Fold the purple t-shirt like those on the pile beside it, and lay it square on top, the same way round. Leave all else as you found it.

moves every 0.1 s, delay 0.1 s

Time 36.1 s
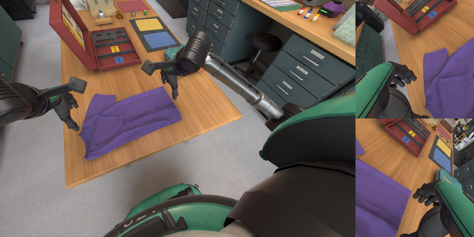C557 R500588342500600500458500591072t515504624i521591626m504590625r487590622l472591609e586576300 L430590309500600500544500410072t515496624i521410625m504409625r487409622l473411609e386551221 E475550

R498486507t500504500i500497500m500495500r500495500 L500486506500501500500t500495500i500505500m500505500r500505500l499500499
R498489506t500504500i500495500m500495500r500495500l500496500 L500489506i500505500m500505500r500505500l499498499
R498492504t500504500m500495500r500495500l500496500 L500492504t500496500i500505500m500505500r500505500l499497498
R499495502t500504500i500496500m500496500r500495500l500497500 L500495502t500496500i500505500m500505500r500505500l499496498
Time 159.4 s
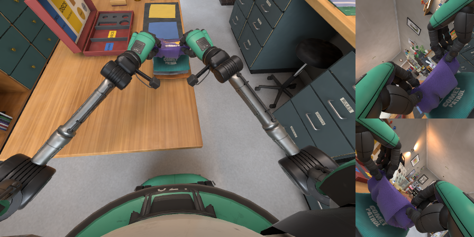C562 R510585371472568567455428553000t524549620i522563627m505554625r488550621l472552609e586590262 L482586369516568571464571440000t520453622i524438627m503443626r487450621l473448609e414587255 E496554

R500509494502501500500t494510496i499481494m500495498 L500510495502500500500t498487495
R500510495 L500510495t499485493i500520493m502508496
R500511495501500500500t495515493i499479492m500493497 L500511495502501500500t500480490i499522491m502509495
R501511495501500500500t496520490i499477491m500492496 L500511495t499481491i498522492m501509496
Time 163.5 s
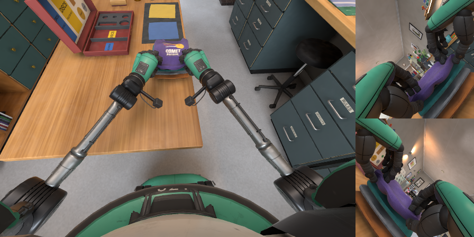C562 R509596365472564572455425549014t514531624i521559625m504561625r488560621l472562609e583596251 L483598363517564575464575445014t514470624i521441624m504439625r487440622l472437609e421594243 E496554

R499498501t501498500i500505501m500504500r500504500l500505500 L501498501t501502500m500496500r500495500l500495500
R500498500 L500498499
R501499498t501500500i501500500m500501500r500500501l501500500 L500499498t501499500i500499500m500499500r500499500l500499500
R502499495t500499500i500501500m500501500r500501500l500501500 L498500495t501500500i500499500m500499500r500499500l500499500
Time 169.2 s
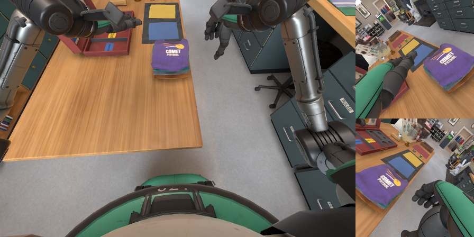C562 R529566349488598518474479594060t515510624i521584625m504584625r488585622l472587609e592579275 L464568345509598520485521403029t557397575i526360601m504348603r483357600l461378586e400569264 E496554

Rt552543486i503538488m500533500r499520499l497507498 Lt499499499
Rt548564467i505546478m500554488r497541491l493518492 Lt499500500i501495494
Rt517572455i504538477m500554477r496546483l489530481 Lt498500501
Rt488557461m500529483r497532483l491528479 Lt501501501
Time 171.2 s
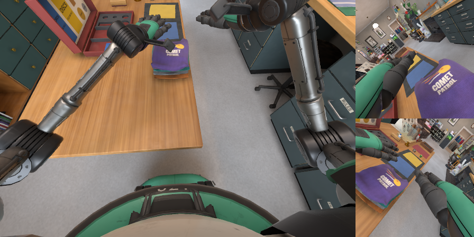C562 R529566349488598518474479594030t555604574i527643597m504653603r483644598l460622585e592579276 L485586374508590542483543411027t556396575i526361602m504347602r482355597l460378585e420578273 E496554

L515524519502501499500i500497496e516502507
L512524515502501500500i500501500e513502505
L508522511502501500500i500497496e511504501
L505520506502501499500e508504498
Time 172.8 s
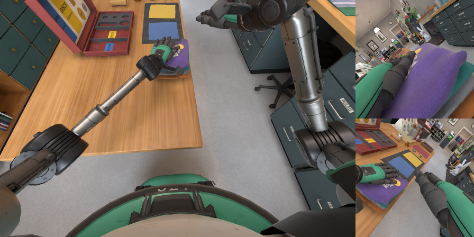C562 R529566349488598518474479594030t555604574i527643597m504653603r483644598l460622585e592579275 L493612383510588546482547414028t556396575i526360601m504347602r482355597l460378585e432583272 E496554

L500503500
L500502500t499500500i500497496
hold
hold
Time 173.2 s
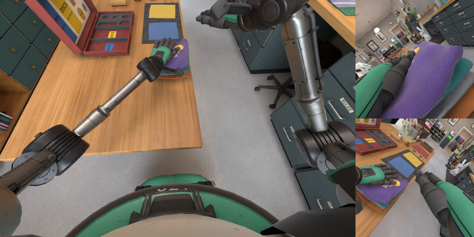C562 R529566349488598518474479594030t555604574i527643597m504653603r483644598l460622585e592579276 L493614384510588546482547414028t556396575i527359601m504347602r482355597l460378585e432583272 E496554

Li500501500
Li500497496
L500498500t500500499
L500496500i501495493
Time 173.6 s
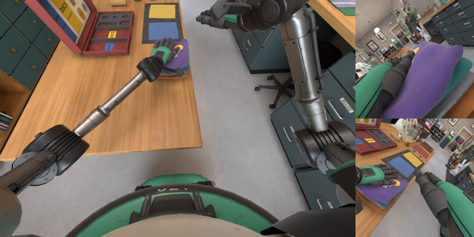C562 R529566349488598518474479594030t555604574i527643597m504653603r483644598l460622585e592579276 L493614384510588546482547414027t555396574i526360602m504347602r482355597l460378585e432583272 E496554

L500494500
L500492500i501497496
L500489500t499499501i500501500
L500488500
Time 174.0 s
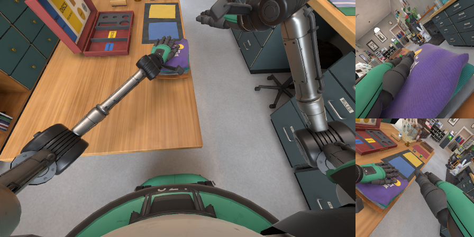C562 R529566349488598518474479594030t555604574i527643597m504653603r483644598l460622585e592579275 L493611384510588546482547414028t555396574i527359600m504347602r482355597l460378585e432583272 E496554

L500488499t500500501i500497496
L500487499
L500486500
L499485500t501500500e495495505
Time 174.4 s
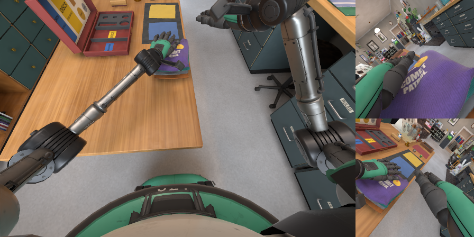C562 R529566349488598518474479594030t555604574i527643597m504653603r483644598l460622585e592579275 L493606383510588546482547414028t555396575i526360601m504347602r482355597l460378585e431582273 E496554

L499483498e494494504
L498482497i500501500e495495503
L498480497t499500500i500497496e495495503
L496481496498499500500t501500500
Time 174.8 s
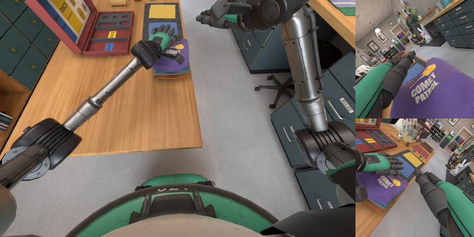C562 R529566349488598518474479594030t555604574i527643597m504653603r483644598l460622585e592579276 L492598383510588546482547414027t556396575i526361602m504347602r482355597l460378585e429580275 E496554

L494480493495499500500t500500499
L491479488493500500500t501500500
L486477481492500500500
L481476475492499500500i500501500
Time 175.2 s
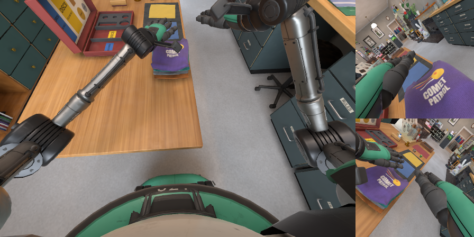C562 R529566349488598518474479594030t555604574i527643597m504653603r483644598l460622585e592579275 L489589378510591539482540410028t556396574i526359600m504347602r482355597l460378585e425577276 E496554

L477476471492499500500t499500500i501497496
L475476468492499500500
L474477467493499500500
L475478467493500500500
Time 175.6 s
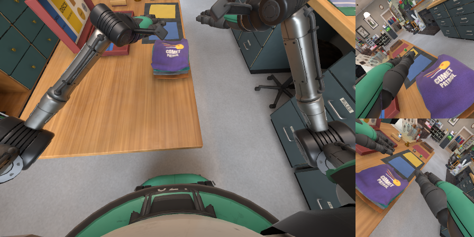C562 R529566349488598518474479594030t555604574i527643597m504653603r483644598l460622585e592579275 L479579365509595530484531406028t555396574i527359601m504347602r482355597l460378585e416575273 E496554

L475479467494500500500e475489489
L477482469495500500500i500501500
L480485474495500500500i500497496
L484488479496499500500i500497496
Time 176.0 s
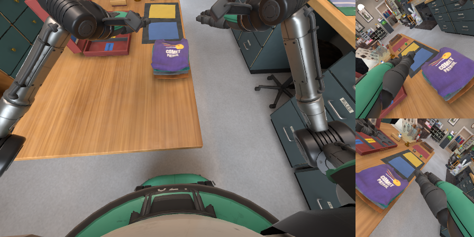C562 R529566349488598518474479594030t555604574i527643597m504653603r483644598l460622585e592579276 L469571351509597523484524404027t555396574i527361602m504347602r482355597l460378585e405571267 E496554

L489491486497499500500
L493495492
hold
hold
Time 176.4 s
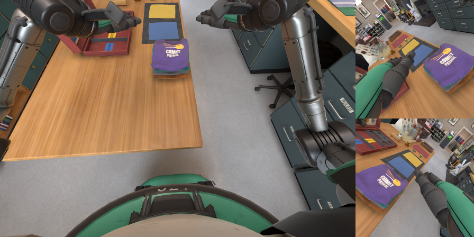C562 R529566349488598518474479594030t555604574i527643597m504653603r483644598l460622585e592579276 L465568345509598520485521403028t555396574i526360601m504347602r482355597l460378585e401569264 E496554

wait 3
L500499499
hold
hold
L500500500
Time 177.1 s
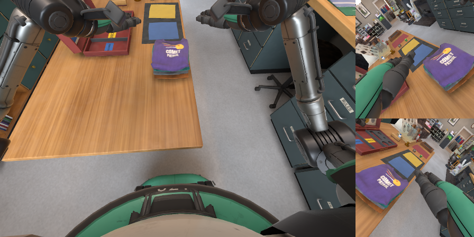C562 R529566349488598518474479594030t555604574i527643597m504653603r483644598l460622585e592579276 L465568345509598519485521403028t555396574i526360601m504347602r482355597l460378585e400569264 E496554

hold
hold
hold
hold
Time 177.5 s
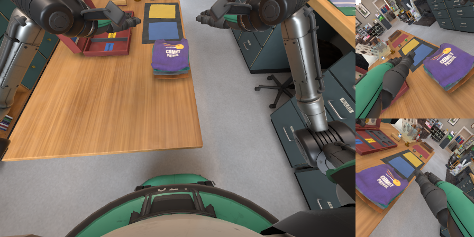C562 R529566349488598518474479594030t555604574i527643597m504653603r483644598l460622585e592579276 L465568345509598519485521403028t555396574i526360601m504347602r482355597l460378585e400569264 E496554

hold
hold
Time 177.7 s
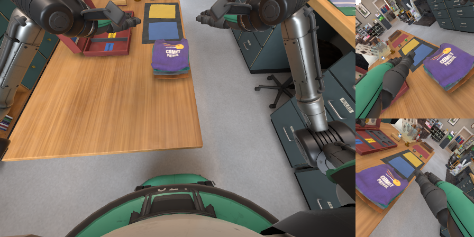C562 R529566349488598518474479594030t555604574i527643597m504653603r483644598l460622585e592579276 L465568345509598519485521403028t555396574i526360601m504347602r482355597l460378585e400569264 E496554

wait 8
Li500501500
Li500497496
hold
hold
hold
hold
hold
Li500501500
Li501497496
done
